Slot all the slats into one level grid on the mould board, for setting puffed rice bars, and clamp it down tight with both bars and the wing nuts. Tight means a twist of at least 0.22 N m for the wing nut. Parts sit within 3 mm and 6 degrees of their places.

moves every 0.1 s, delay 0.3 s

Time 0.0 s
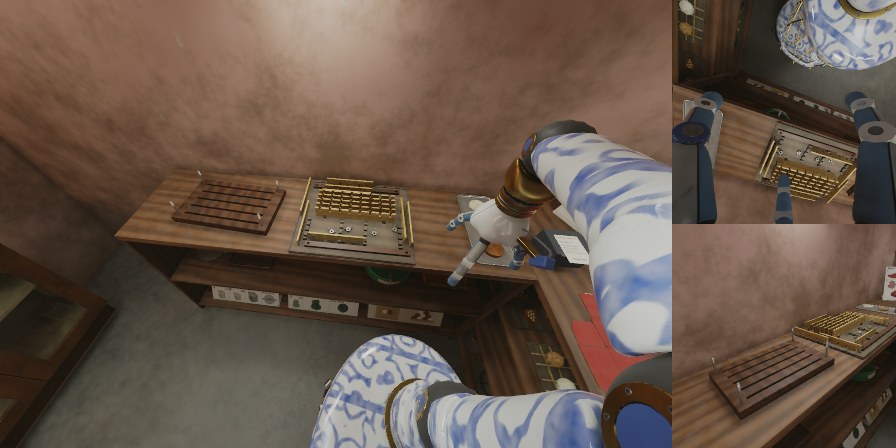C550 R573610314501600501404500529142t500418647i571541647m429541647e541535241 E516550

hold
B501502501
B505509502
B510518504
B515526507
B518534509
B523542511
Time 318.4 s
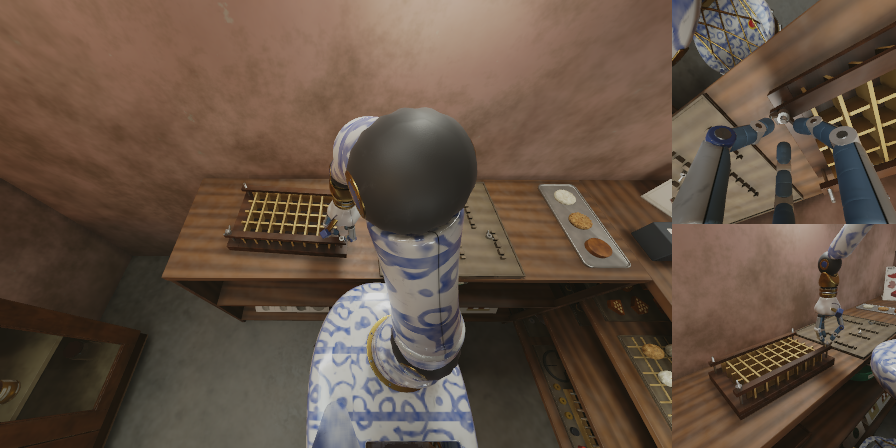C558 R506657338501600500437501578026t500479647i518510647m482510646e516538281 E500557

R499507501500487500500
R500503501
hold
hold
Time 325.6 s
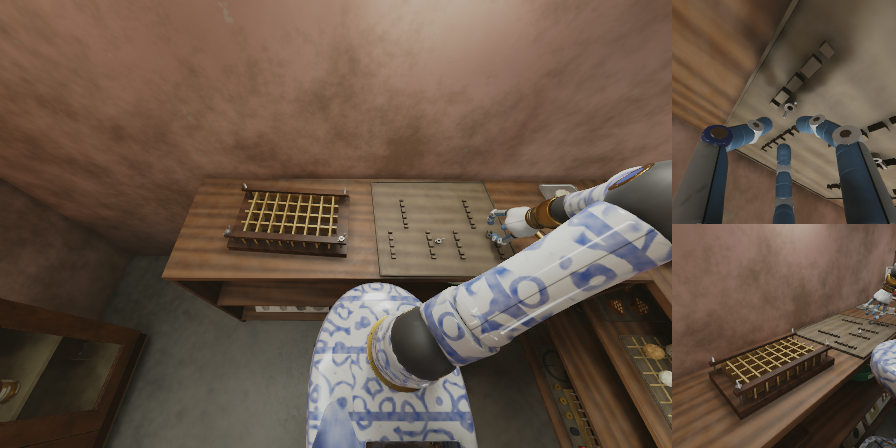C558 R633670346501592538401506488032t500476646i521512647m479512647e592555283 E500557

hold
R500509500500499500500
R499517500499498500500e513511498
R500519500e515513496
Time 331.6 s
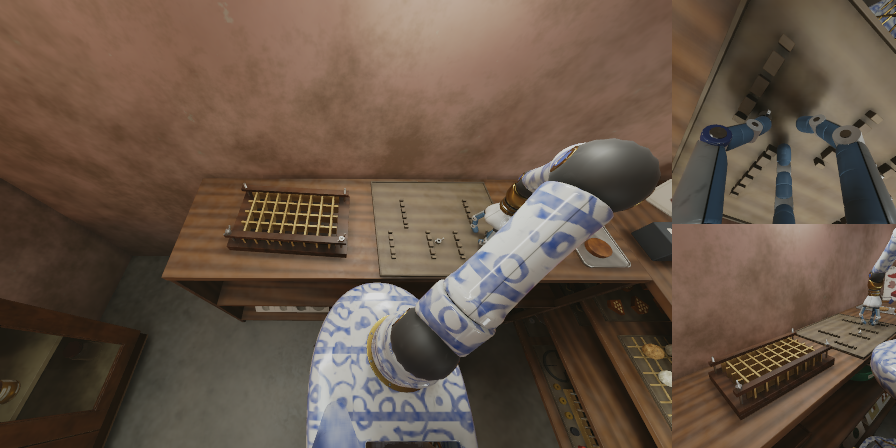C558 R625677346501600501400501492033t500475647i521512647m479512647e586560300 E500557

R494502499
R494501500
R494501500
hold
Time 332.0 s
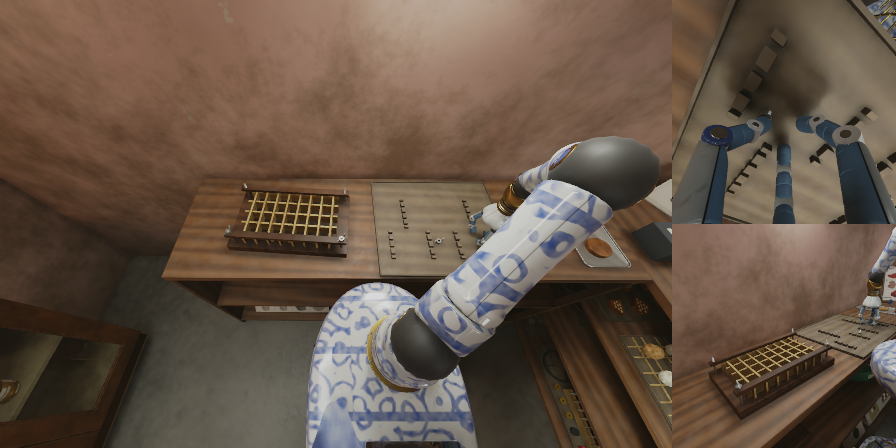C558 R623677346501600501400501492033t500475647i521512647m479512647e585559300 E500557

hold
hold
R500499500
R500497500500499501500
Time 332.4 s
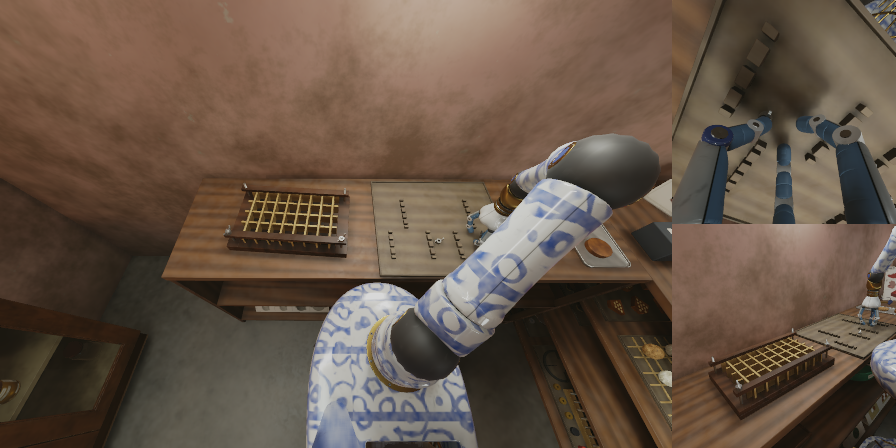C558 R622677345501600501400501492033t500476647i521512647m479512647e584558300 E500557

R500493500
R500490500
R499488500t500499500
R500488500
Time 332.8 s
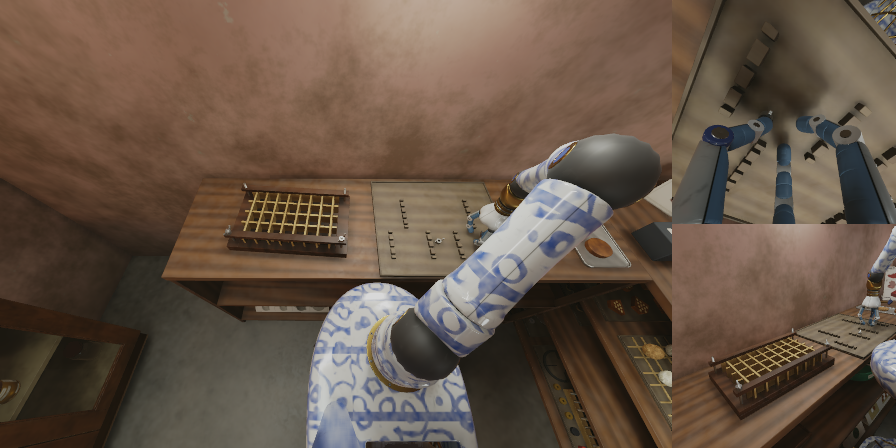C558 R622676345500600501400500491032t500477647i521512647m479512647e584558299 E500557

R500493499
hold
R500500500
hold
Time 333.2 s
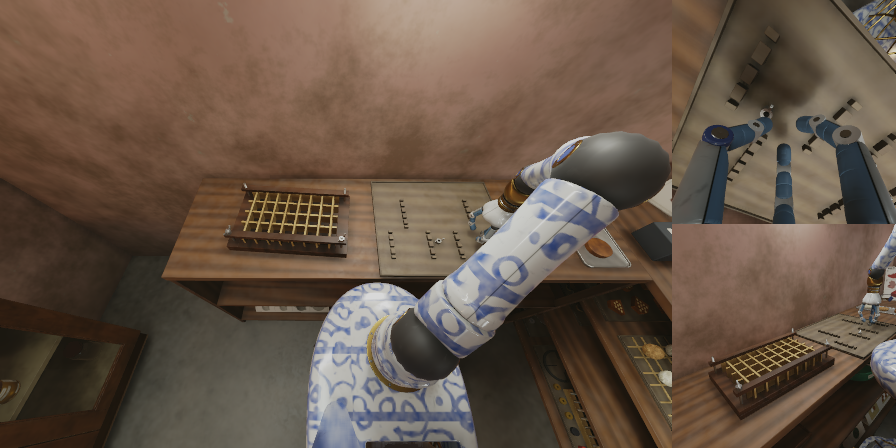C558 R622672345500600501400500491033t500476647i521512647m479512647e583556297 E500557

R501500500
R506500501500501500500
R512500502
R515501502500501500500
R513502501500501500500
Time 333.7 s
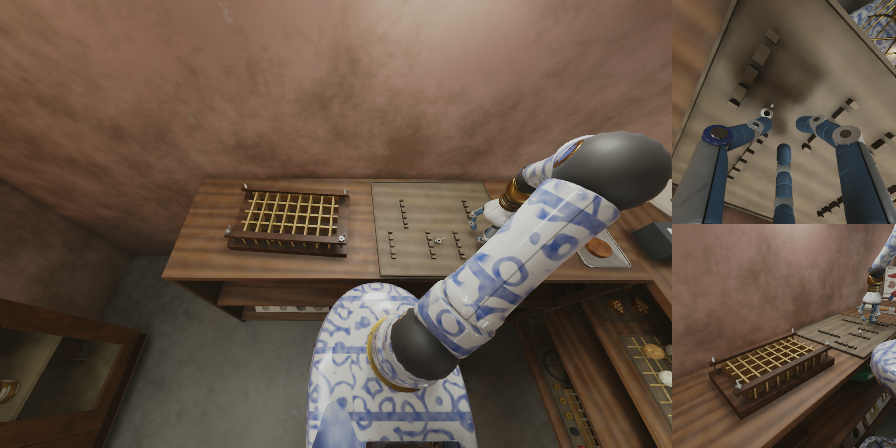C558 R622672345500600501400500492033t500476647i521512647m479512647e584556298 E500557

R508501500500501499500
hold
R500500501
hold
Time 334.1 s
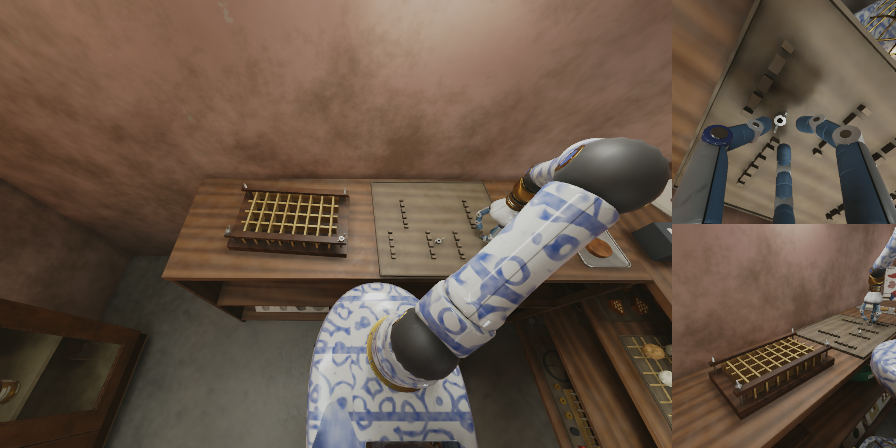C558 R628672346500600501400500493033t500476647i521512647m479512647e586559298 E500557

R500501500
R500508500
R500516501500499500500
R500519501
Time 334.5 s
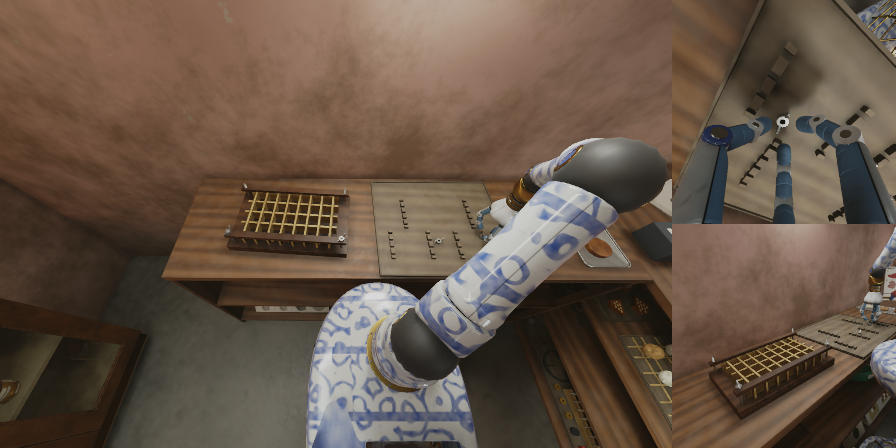C558 R628672346501600501400501493033t500476647i521512647m479512647e586559298 E500557

R500516500
R500509500
R500503500
hold
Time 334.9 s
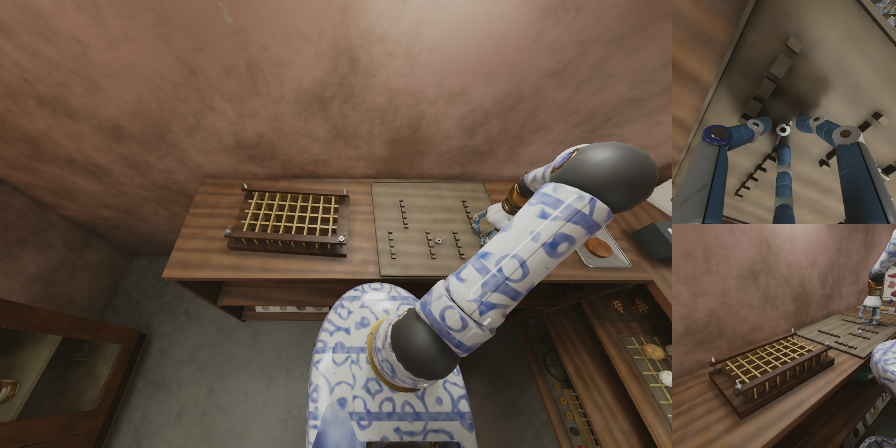C558 R628679346500600501400500492033t500476647i521512647m479512647e588562300 E500557

hold
Rt500505500i495497500m505497500
hold
Rt500505500i495497500
Rt500506500i494497500m505497500
Rt500505500m505497500
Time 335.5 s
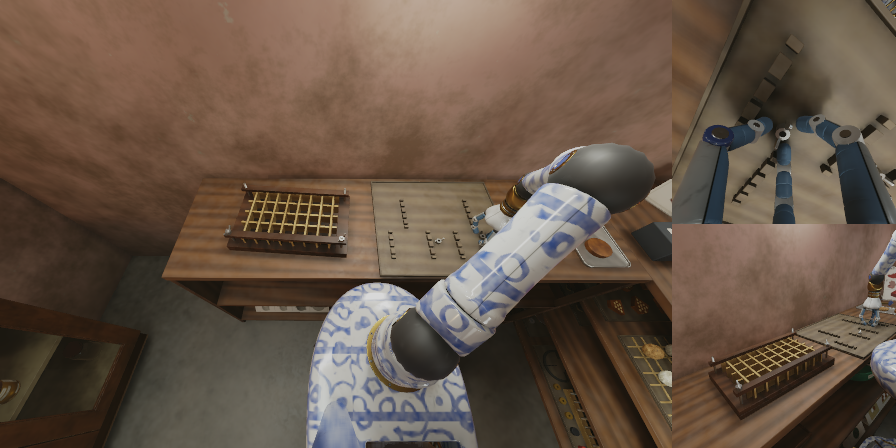C558 R628680346500600501400500492027t500479647i520511647m482510647e589563301 E500557

Rt500505500i494497499m505497500
Ri493496499
Rt500500499i496498499m501500499
Rt500506497i495496497m507495496
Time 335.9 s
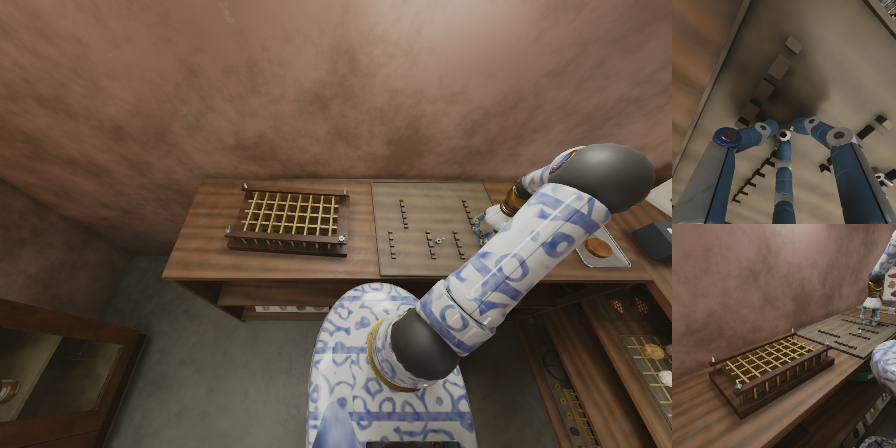C558 R628680346500600500400500492018t500484647i516509648m487508647e589562301 E500557

Rt500512494i490493493m513491492
Rt500515493i486491491m517488490
Rm515489490
hold
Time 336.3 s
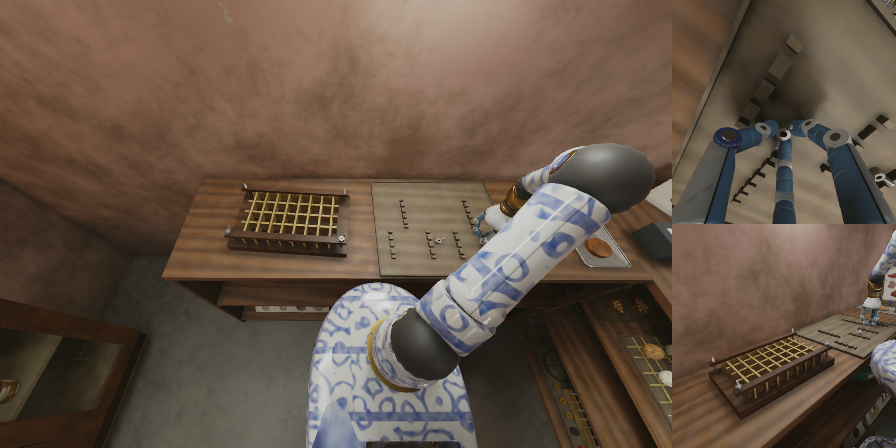C558 R628680346500600501400501492013t500485647i512508646m489507646e588563301 E500557

R500498500i487491492m514490491
R500494500
R500488500
R499479500
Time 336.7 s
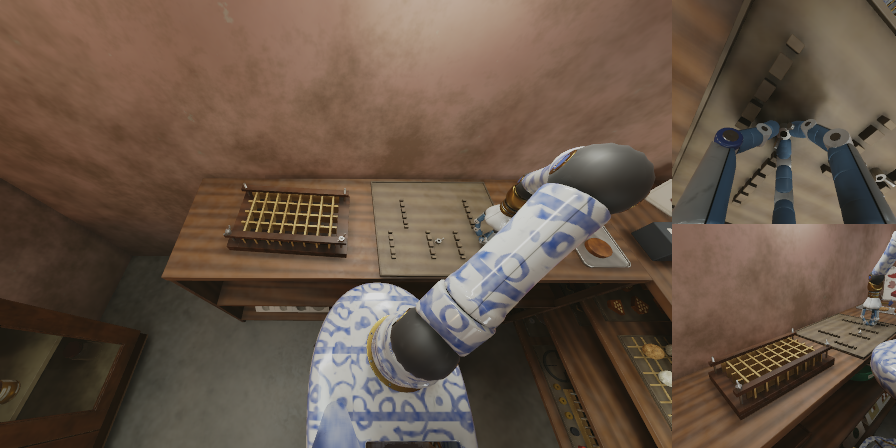C558 R628680346501600501400501492011t500486646i512508646m490506646e588562300 E500557

R498470500
R491461503500498501500i488490492
R481455506500496501500
R467460511500491500500
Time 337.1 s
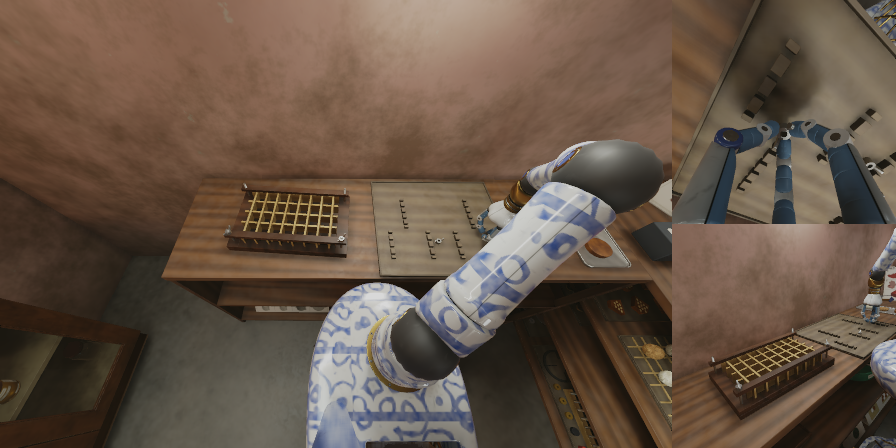C558 R627672346501600501400501492011t500486646i512508646m490506646e586558298 E500557

R452471515500484500500
R443485517499479501500
R439494518499479501500t500514493m513490492
R438499519500480500500
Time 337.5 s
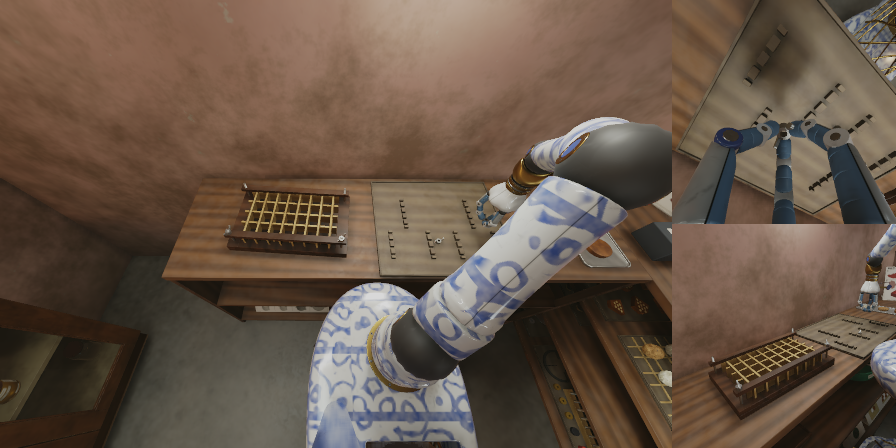C558 R614656351501600501402501479011t500485647i512507646m490506646e576549294 E500557

R438500519500480500500i489489493m512490492
R439500518500480501500
R439501518500481501500
R437501519500480501500
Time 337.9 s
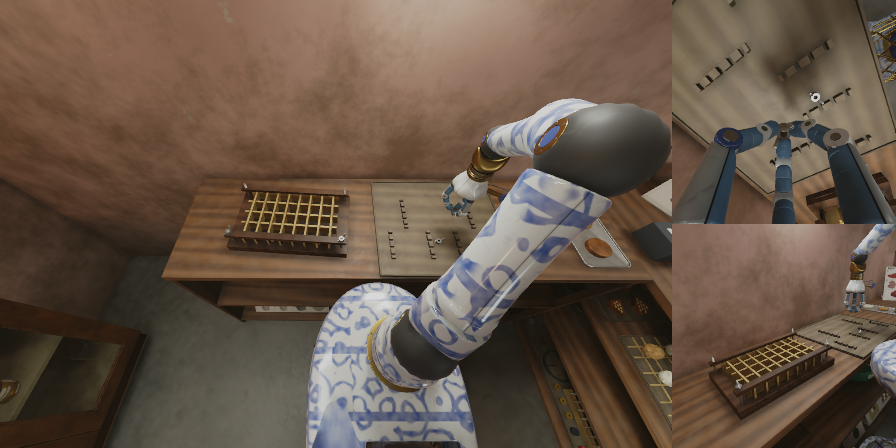C558 R589654359501600501413501451011t500485647i512507646m490505646e567545295 E500557

R438501518500480501500
R438500518500480501500
R437500519500481500500
R437499519500481500500
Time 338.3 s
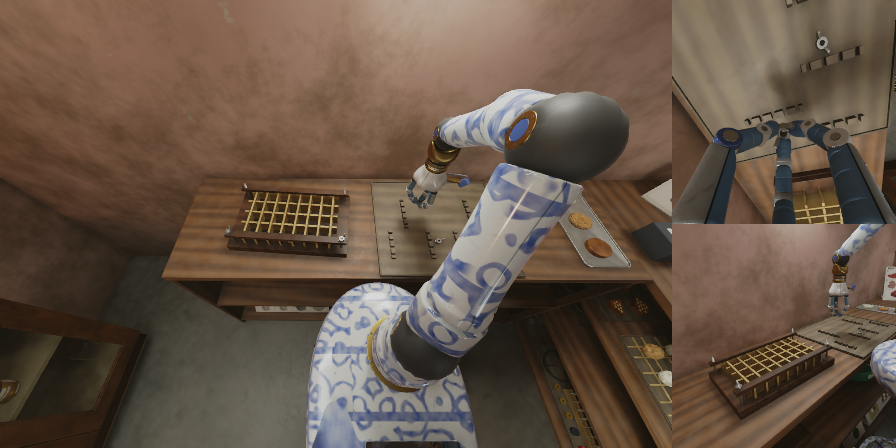C558 R563655366500600501431500428011t500485647i512507646m490505646e560546300 E500557

R438499518500481501500
R440499517500481501500
R443500517501481501500
R449500515501483500500
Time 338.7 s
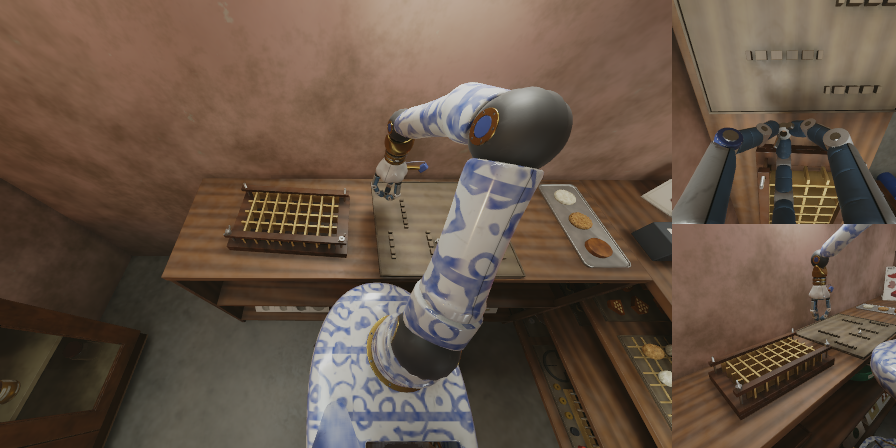C558 R537654374500600500454500411011t500485647i512507646m490505646e552549308 E500557

R458499513501486500500t500515492i489488492m511490492
R468499510500490501500
R478499507500493501500
R487499504
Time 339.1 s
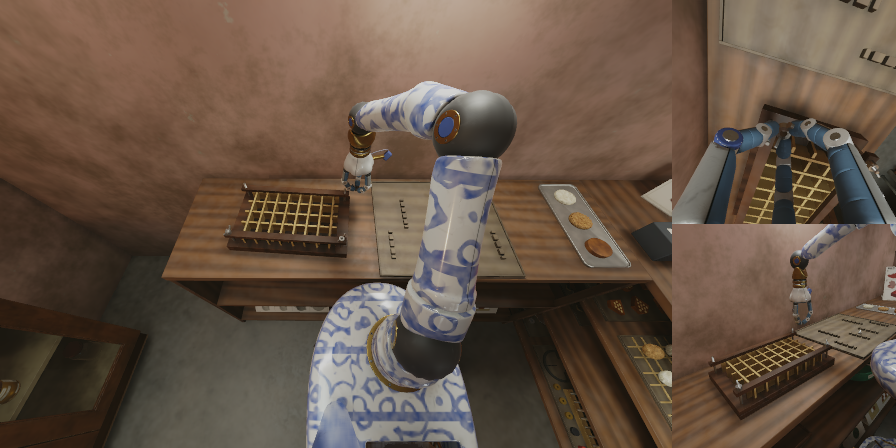C558 R515654381500600500477500403011t500485647i513507646m490505646e545554316 E500557

R494500501501498500500
hold
hold
hold
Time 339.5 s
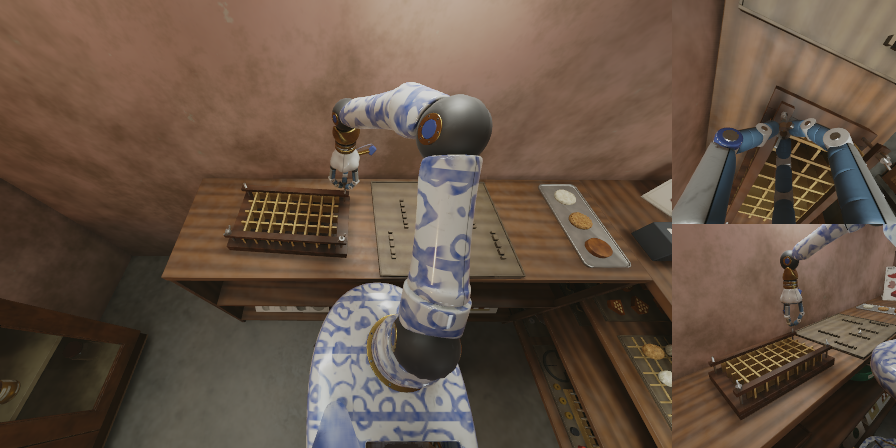C558 R508654383500600500484500401011t500485647i513507646m490505646e542557318 E500557

R501501500i490488493m510490493
R502503500501501499500
R503504500501500498500
R502504500501500498500
R501505500
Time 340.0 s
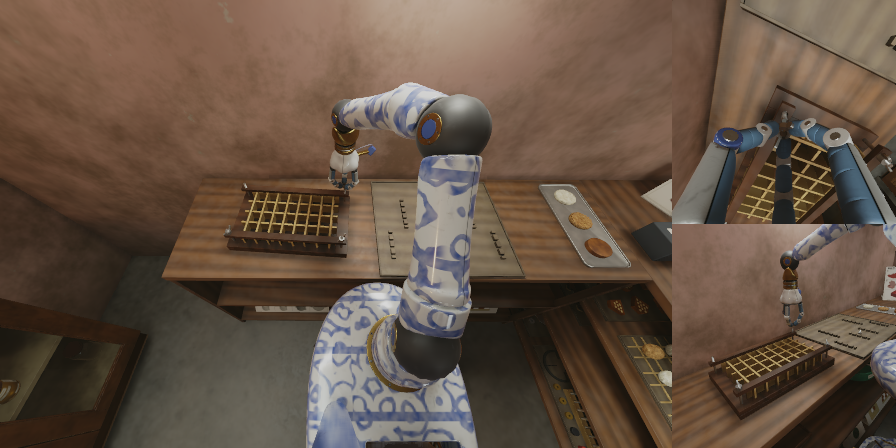C558 R509655383500600501484501401011t500485647i513506646m490505646e542557318 E500557

R500505500500500499500
R500505500
R500505500
R500506500m509490494e497501501
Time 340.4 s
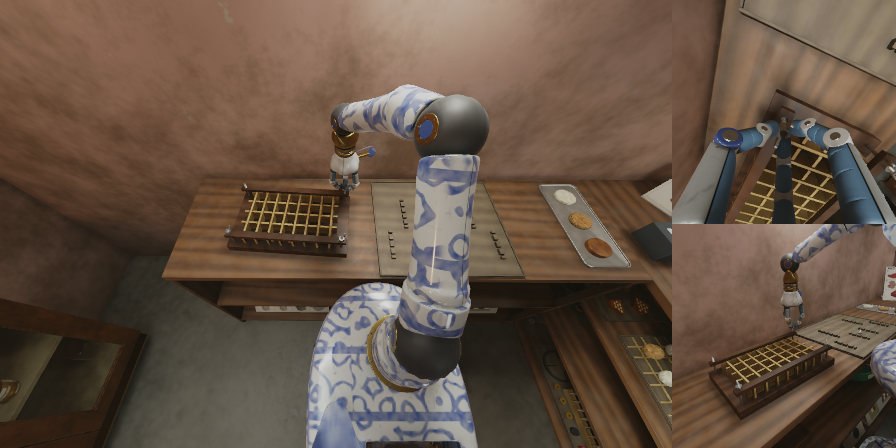C558 R509657383502600502484502401011t500485647i513506646m490505646e541557319 E500557

R500506500e497501501
R500506500e498501501
R501506500
R500505500
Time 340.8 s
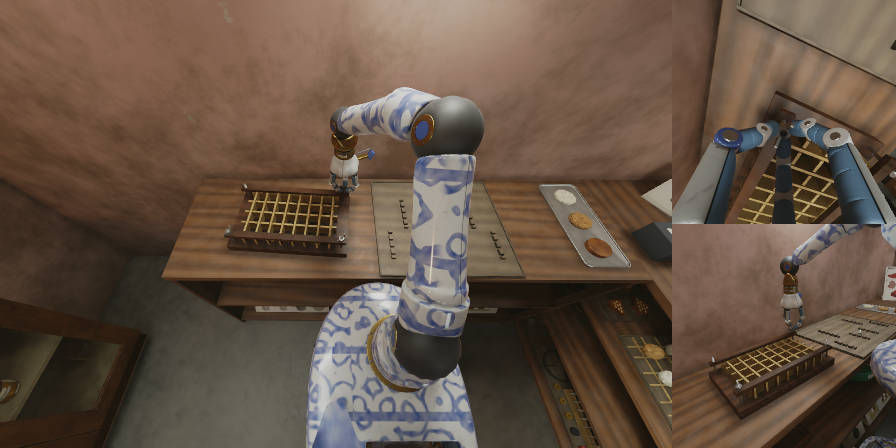C558 R509660383502600501484502401011t500485647i513506646m490505646e541558320 E500557

R500505500
R501505500
R500500500
hold
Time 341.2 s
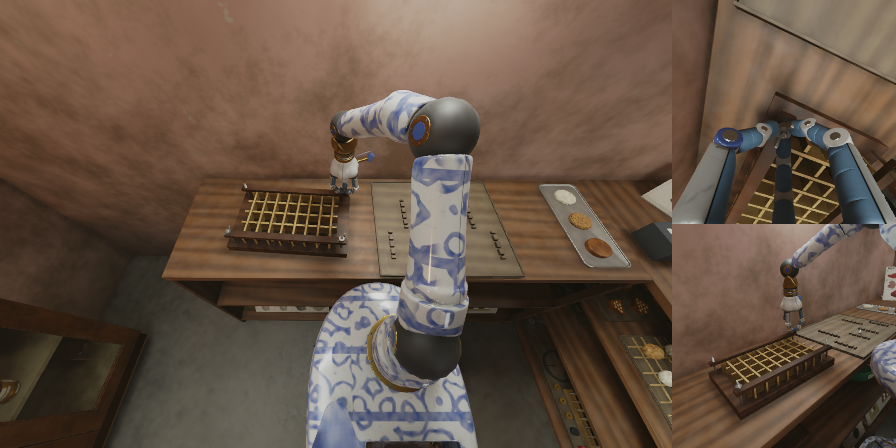C558 R509662383502600502484502401011t500485646i513506646m490505646e540559320 E500557

Rt500516491i491488493m508490494
hold
hold
hold
R501500500500525500500
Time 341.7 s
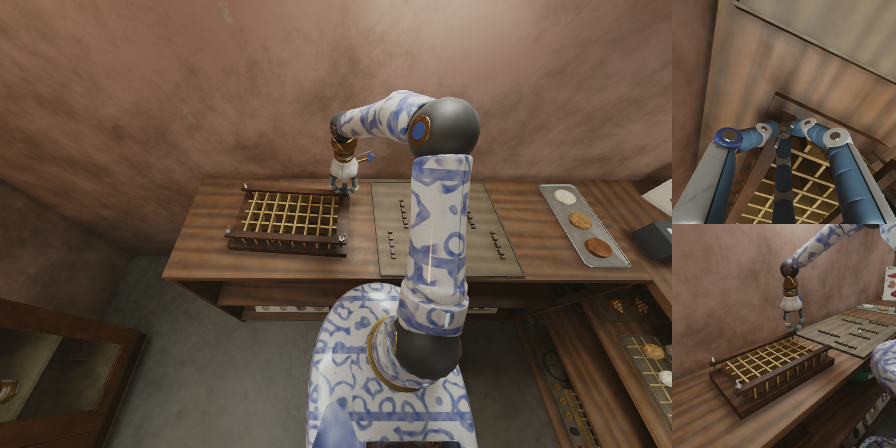C558 R509661383502600502484502401011t500485646i513506646m490505646e540559320 E500557

R501500501500549500500
R501501501500559500500
R502501501500561500500m507489494
R502501501500561500500
R503501500500561500500
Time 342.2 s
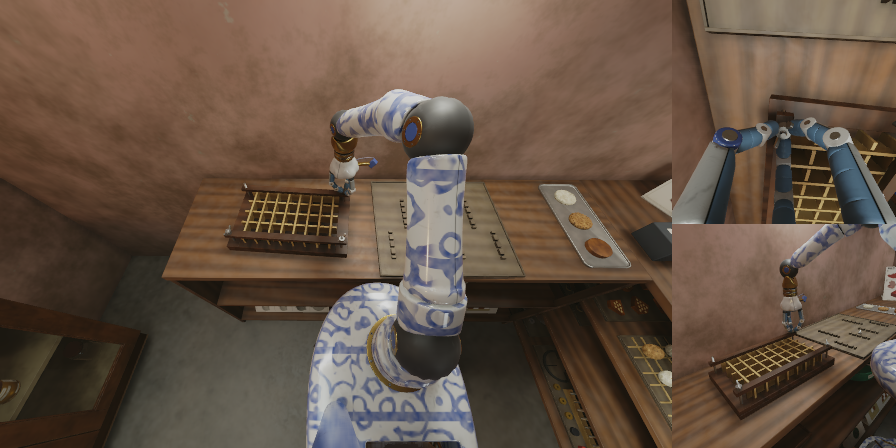C558 R509662384502600500434502425011t500485646i513506646m490505646e536558320 E500557

R503501500500560500500
R503501500499562500500
R503501500499561500500
R503501499500562500500
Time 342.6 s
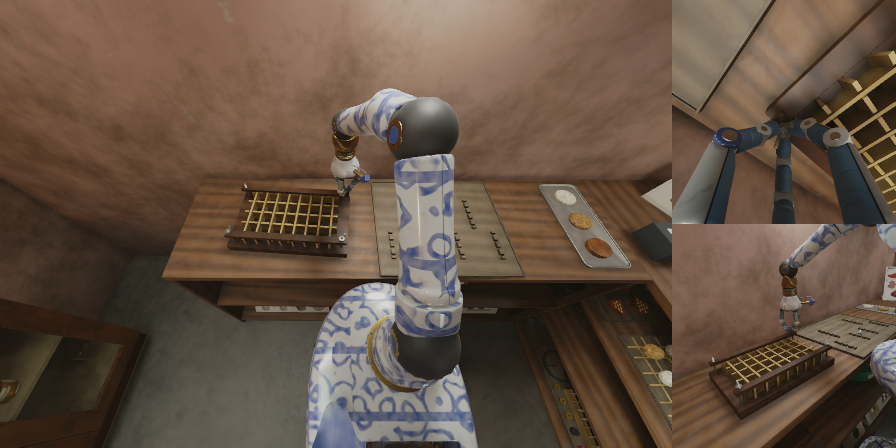C558 R509662384502600499400502504011t500486646i513506646m490505646e531558319 E500557

R503501499500561500500
R503501499499561500500
R503501498499562500500
R502501498500562499500
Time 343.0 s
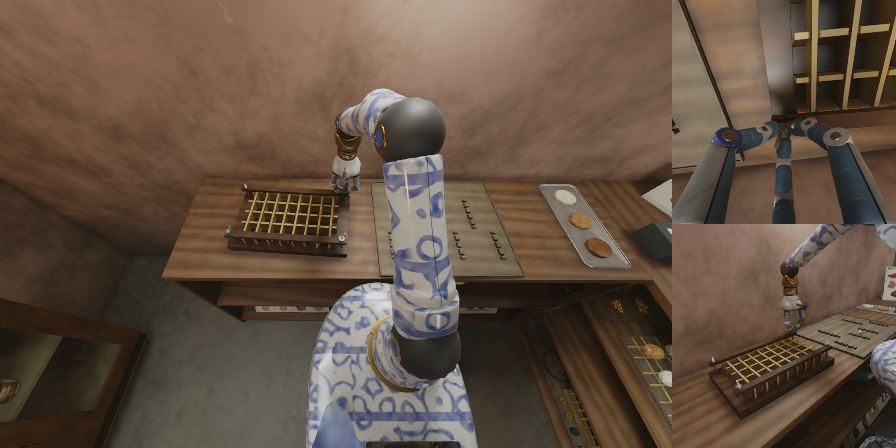C558 R510662385499600498439501579011t500486646i513507646m490505646e526557318 E500557

R502501498500561499500
R502501498500560500500
R501501498500562500500
R501501498500560500500e480501493
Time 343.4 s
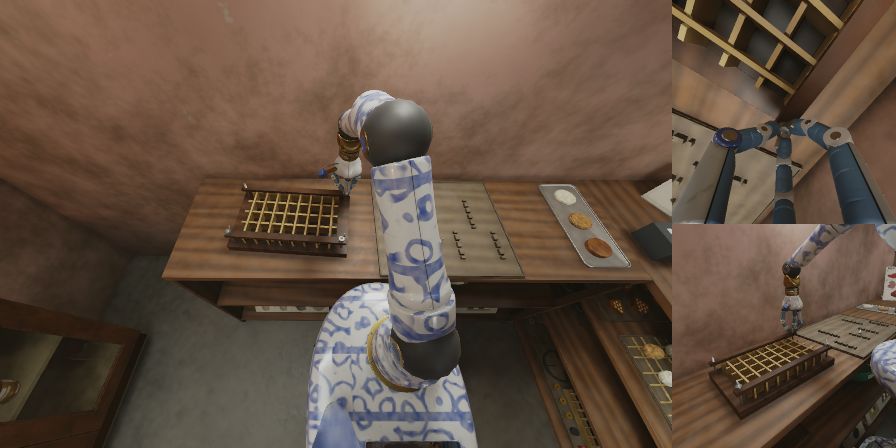C558 R511662385498600499522502597011t500486646i514506646m491505645e521557316 E500557

R500501498500561500500
R500500498500561500500i489490493m505490495
R500500499500560500500
R500501499500561499500
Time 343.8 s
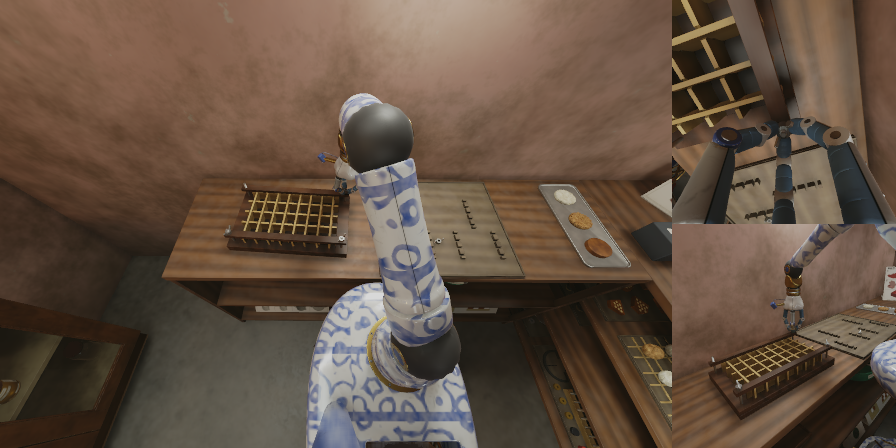C558 R511662384497600501590502543011t500485646i515505646m491505645e513557313 E500557

R500501499500561499500
R500501500500561500500
R500501500500561500500
R500501501500556500500
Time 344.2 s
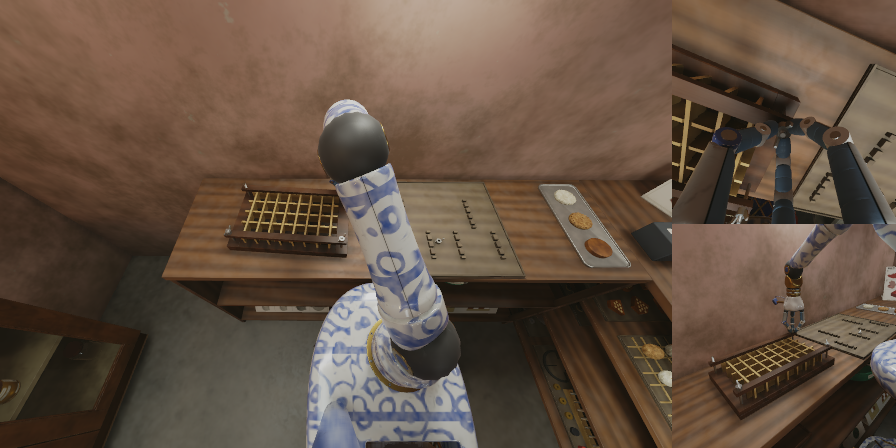C558 R511662383499600503591502459011t500484646i514505646m491504645e505559311 E500557

R501501501500536499500
R501501500500515499500
R502501500
hold
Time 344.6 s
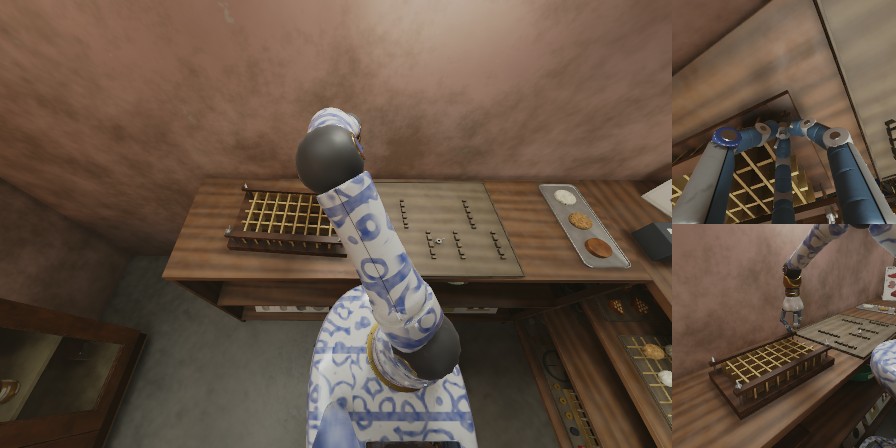C558 R510662383501600503539502408011t500485646i513506646m490504646e498562310 E500557

Rt500513494i493492496m505493497
R502499500t500505498i498497499m502498499
R502497500499498500500t500499500i501500500m499500500
R502492500499492500500t500499500i501500500m499500500
R502487500500482500500t500499499i502501499m499501499
